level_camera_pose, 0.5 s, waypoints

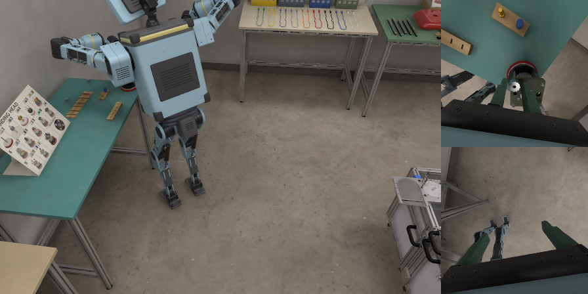R -230 1115 2123, -1 100 -1, 84 1 55, 110. L -649 1159 1882, 0 100 0, -14 0 99, 29. Base. Camera 2107, -1 70 72, 100 2 0
R443779781499600499584501555110 L338790721500600500486500599029 B500500500

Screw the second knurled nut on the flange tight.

L338790721500600500405500532029
